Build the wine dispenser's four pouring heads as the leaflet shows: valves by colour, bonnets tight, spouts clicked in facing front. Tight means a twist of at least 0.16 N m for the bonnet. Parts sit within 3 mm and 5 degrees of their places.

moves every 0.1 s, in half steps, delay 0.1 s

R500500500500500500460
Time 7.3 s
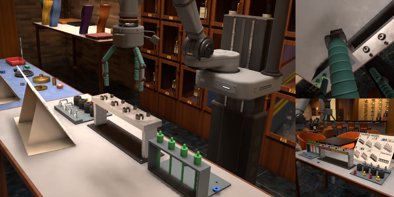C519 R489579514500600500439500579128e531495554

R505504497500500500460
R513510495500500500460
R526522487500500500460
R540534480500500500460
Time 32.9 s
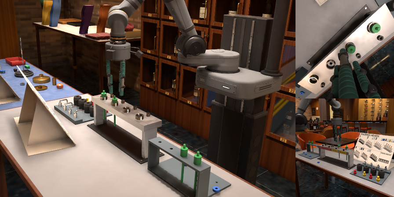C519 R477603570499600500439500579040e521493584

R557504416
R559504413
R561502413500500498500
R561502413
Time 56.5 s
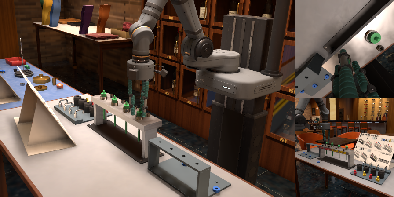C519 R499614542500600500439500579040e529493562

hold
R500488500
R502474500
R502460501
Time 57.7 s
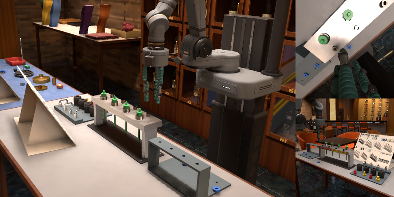C519 R513604556499600500439500579040e546486577

R502506508e486502518
R500504508e475502533
R504502509e474504544
R513504511e482504544
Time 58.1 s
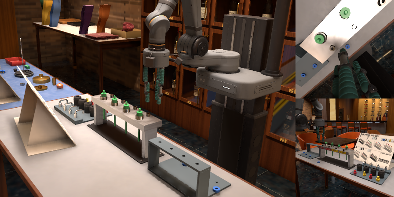C519 R514605557499600501439499579040e544486581

R515504511e493502529
R512502507e498500517
R510504506
R508504508
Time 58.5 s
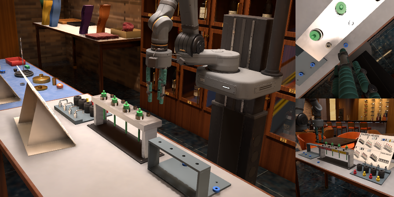C519 R517606560499600500439499579040e542487587

R508504508
R508504508
R511516512
R517542518
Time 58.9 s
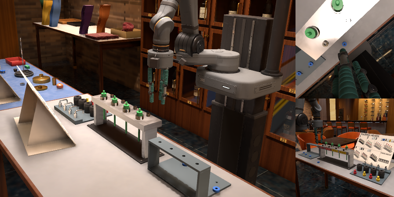C519 R518607561499600500439500579040e542486588

R519566520
R513578509e459542467
R506584499e461556460
R502584500e467564461
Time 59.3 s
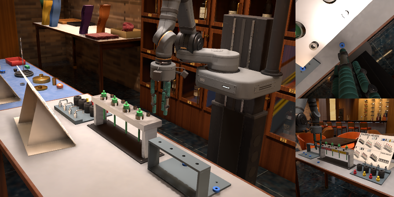C519 R521625564500600501439499579040e533496581

R500586502
R500586500
R500582498
R500572500
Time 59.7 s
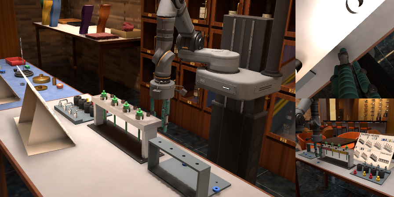C519 R521644564500600500439500579040e525511570

R498556500
R500540500
R500524500
R500510500
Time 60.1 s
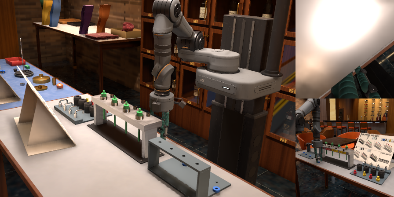C519 R521653564500600500439500579040e522520565

Re531506550
Re534504551
Re532502552
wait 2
R500502500
R500506498
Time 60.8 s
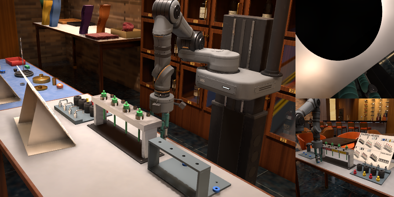C519 R521654564500600500439500579040e522521565

R500508498
R500506500
hold
hold
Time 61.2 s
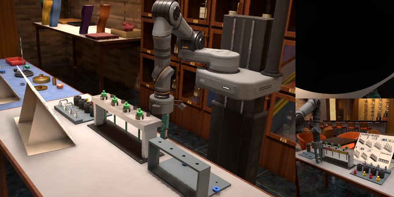C519 R521655564500600500439500579040e522522564

R500500500500500500477
hold
hold
hold
hold
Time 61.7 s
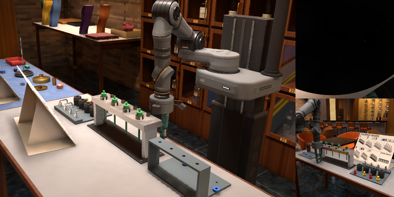C519 R521655564500600500439500579024e522522564

hold
hold
R500500500500500500494
hold
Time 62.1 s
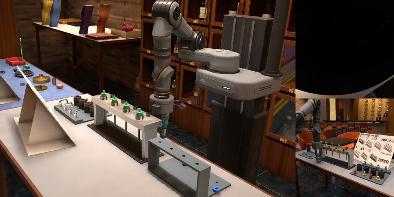C519 R521655564500600500439500579022e522522564

hold
hold
hold
R500490500
R500478500
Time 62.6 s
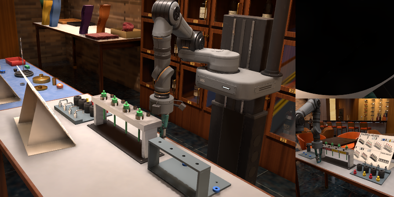C519 R521655564500600500439500579021e522522564

R500468502
R500462500
R500452500
R500442498e524448539
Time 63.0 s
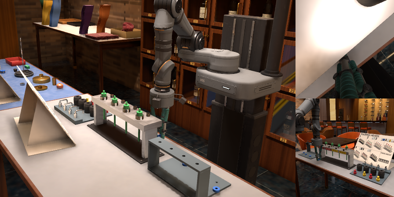C519 R521647564500600500439500579021e524515568

R500426500e538440563
R500412502e549438580
R500406502e549440580
R500404500e543446572
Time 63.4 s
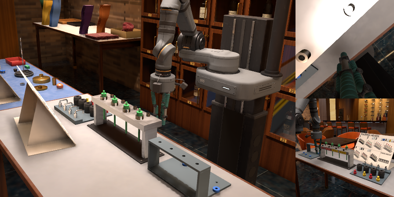C519 R521630564499600500439500579021e532502581

R498404499e540450568
R495406503
R476412512
R455426519
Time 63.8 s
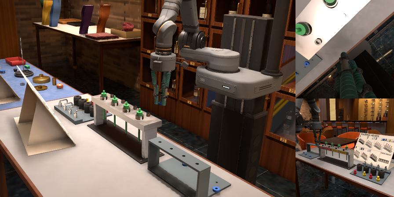C519 R520608565499600499439500579021e541491597

R434452531
R420476541
R412492545
R408498546
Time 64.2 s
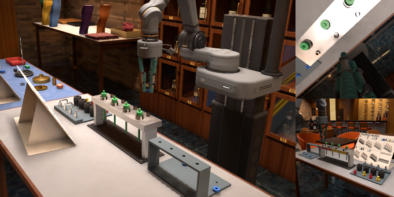C519 R505599572501600500439501579021e540489605

R410498545
R410498545
R408500546
R404502547
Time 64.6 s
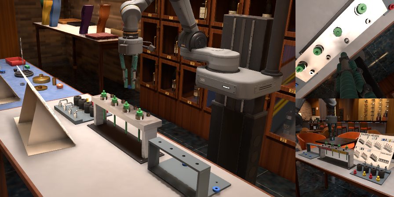C519 R483599583501600500439501579021e527494607

R406502546
R414500542
R428500534
R441502529
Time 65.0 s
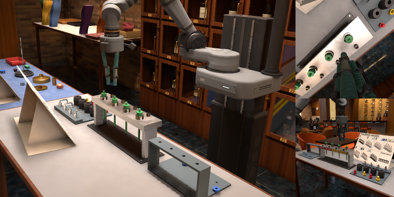C519 R465599593501600500439501579021e515499608

R457506519
R472512511
R485518506
R494524501
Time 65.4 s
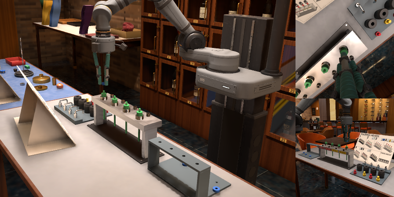C519 R458601596500600500439500579021e511502609

R498522500
R500520500
hold
hold
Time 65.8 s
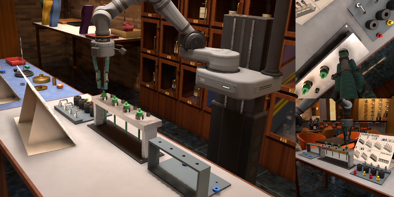C519 R458605596500600500439500579021e509504609

hold
R500500500
hold
R500502498
R501504498
R502506500
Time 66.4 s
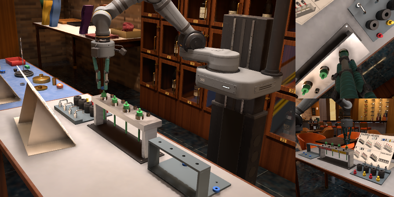C519 R458605596500600500439500579021e509504609

R502506500
R502508500
R500510500e499510502
R500508500
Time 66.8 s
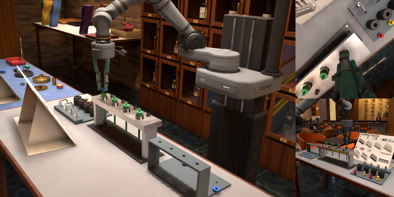C519 R458607595500600500439500579021e509505608

R500506502
R500504500
hold
hold
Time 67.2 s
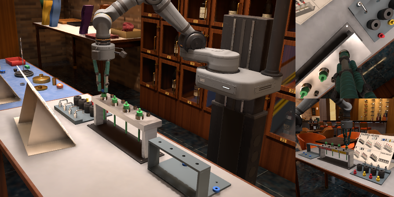C519 R458608596500600500439500579021e508506609

hold
R500502500
R500506500
R500508500
R502508500
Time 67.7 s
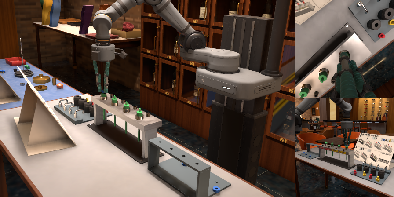C519 R458609595500600500439500579021e508507609

R502508500
R500508500
hold
hold
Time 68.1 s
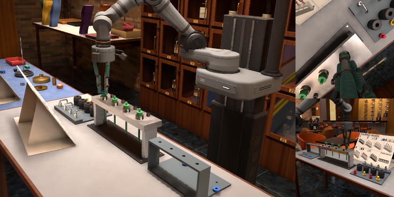C519 R458610595499600500439500579021e508507609

R500502500500500498516
R500500500
R500500500500500500500
hold
hold
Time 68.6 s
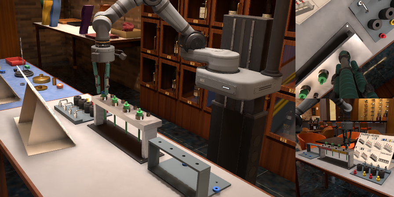C519 R458611595500600500439500579037e508507609

hold
R500488500
R500476500
R505464495
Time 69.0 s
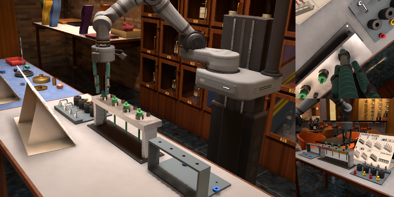C519 R458609595500600500439500579038e508506609

R511458487
R530472472500504500500
R550490454500508500500
R564500443500510500500
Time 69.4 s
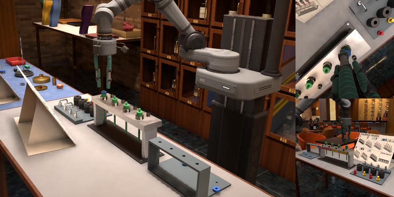C519 R463602591499600500441500581037e515501607

R570500435500512498500
R576500432500512498500
R575500430500510498500
R575500430500510498500
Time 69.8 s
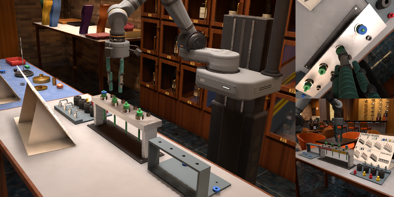C519 R479602577499600500448500585038e524496600

R575502430500510498500
R574504432500512498500e532496471
R574504434500512498500e530498472
R575502436500510498500e528496470
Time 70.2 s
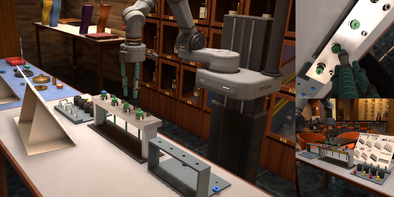C519 R495603561499600500455500589038e531494593

R576502433500510498500
R575502430500510498500
R575502428500512500500
R573502430500512500500
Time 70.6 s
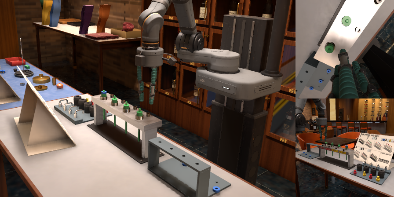C519 R510603549500600500461500592038e536493587

R576502433500510498500
R575502436498510499500
R574504434498512499500
R572512433500514498500
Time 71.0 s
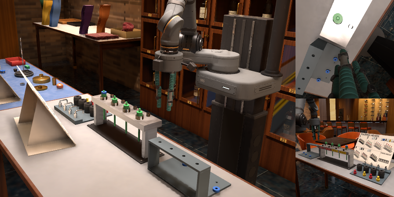C519 R528604532499600500471500596038e543494575

R564524436500514498500
R551544448
R534562463
R519576479
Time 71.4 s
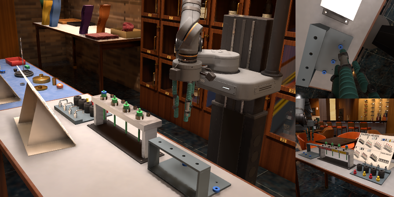C519 R540609520500600501478499598038e546497564

R508584490
R501584498498500500500
R499584502
R499584502
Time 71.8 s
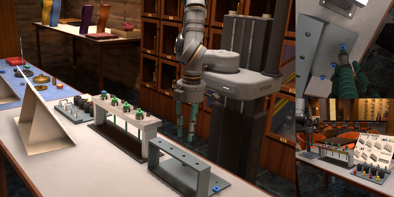C519 R543629517500600501478499598038e546509550

R498582499
R498574499
R498562500
R499542502
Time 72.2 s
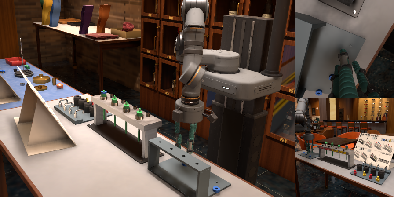C519 R543647517500600501478499598038e545521541

R499526502
R498512500
R500504500
hold
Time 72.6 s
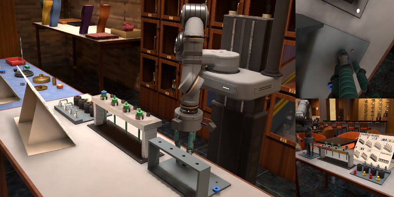C519 R543652517500600500478500598038e545523540

hold
R502502500
R504506499
R504506499
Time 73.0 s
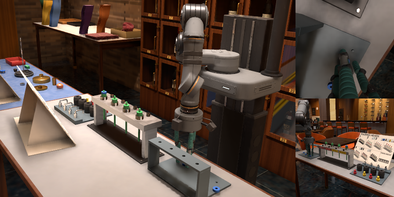C519 R543652517500600500478500598038e545524540

R504504499
R504502499
hold
hold
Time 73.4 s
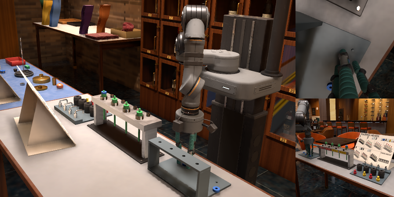C519 R544653517500600500478500598038e546524539

R500500500500500500479
hold
hold
hold
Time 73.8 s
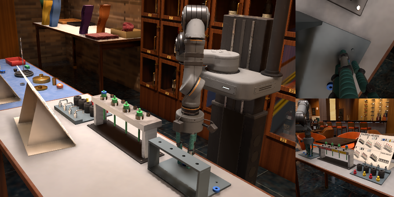C519 R544653517500600500478500598026e546524539

hold
hold
hold
R500500500500500500494
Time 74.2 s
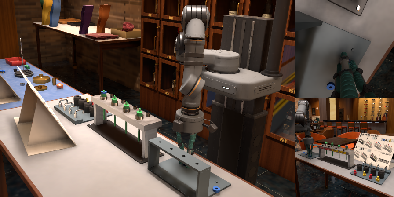C519 R544653517500600500478500598021e546524539

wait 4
R500490500
R500476502
R502466501
R502460500
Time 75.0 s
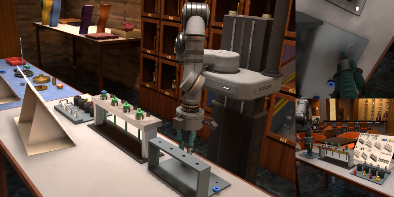C519 R544649517500600500478500598021e546522541

R502450500
R502440501
R502426501
R502412501
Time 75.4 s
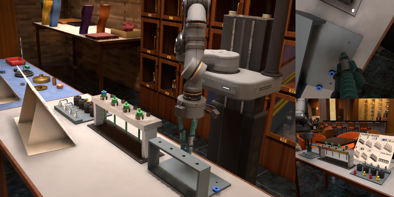C519 R545637517500600500478500598021e547514546

R500406500
R500404500e502458559
R498404500
R493406506
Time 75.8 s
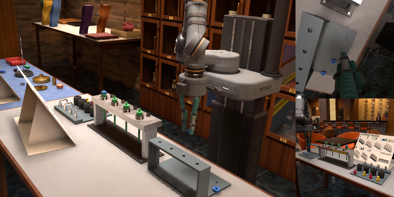C519 R545616517500600499478500598021e548502558

R472420521502496500500
R452438539502492500500
R433464554502488500500
R424488560502488500500
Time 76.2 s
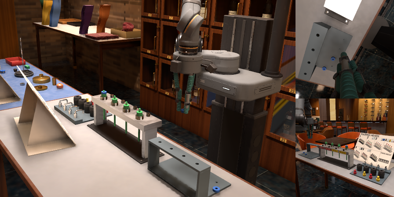C519 R535600525500600500472500596021e545494573

R421498563502488500500
R423498565500486502500
R421498565500486502500
R422500567500488502500
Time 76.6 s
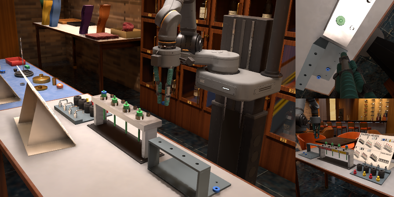C519 R520599537500600499464501593021e541493581

R420500567500488500500
R422500569502486501500
R422500569502486501500
R421498565500486502500
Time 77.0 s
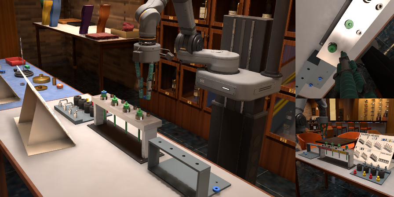C519 R503599552501600500455500589021e535493589

R419498562500486502500
R419498562500488502500
R420500561500488502500
R426500560500488502500
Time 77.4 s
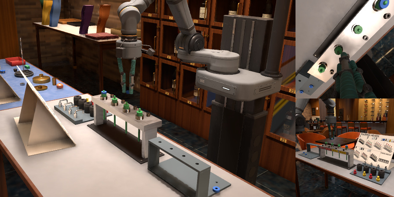C519 R485599566501600499446501584021e527495595

R441500552500488502500
R456502540500490502500
R471506526
R481510515502498501500
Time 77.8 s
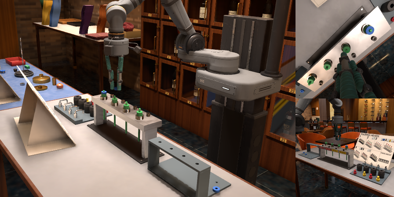C519 R473599576500600499439501580021e520498600

R490518509
R497524503
R500524500e491510504
R502520500e493510506
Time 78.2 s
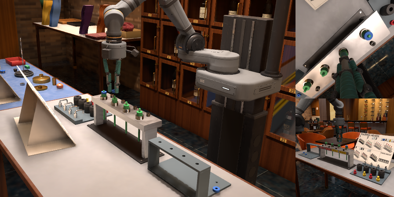C519 R472603578500600501439500579021e518499600

R500510500498500500500e497504503
hold
R500500498
hold
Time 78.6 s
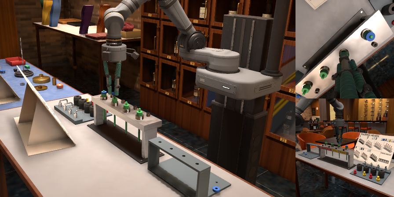C519 R472605578500600500439500579021e517501600

hold
R502502501
R502506501
R502508500
R502508500
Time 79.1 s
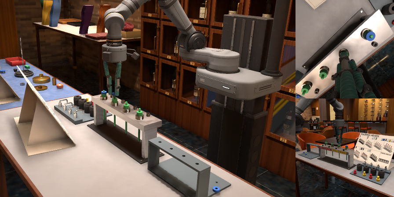C519 R472606578500600500439500579021e517501600

R500508500
R500510500
R500514500
R500514500
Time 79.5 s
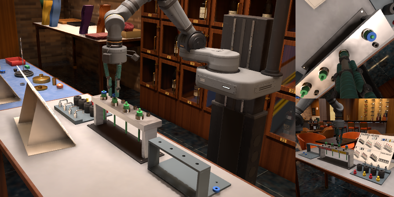C519 R472608578500600500439500579021e515502600

R500510500
R500508500
R500506500
hold
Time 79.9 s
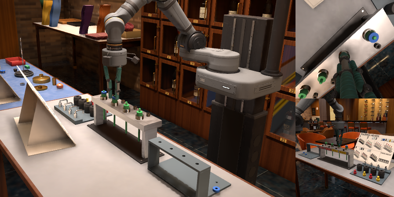C519 R472610578500600500439500579021e515502600

hold
R500502502500500500516
hold
R500500500
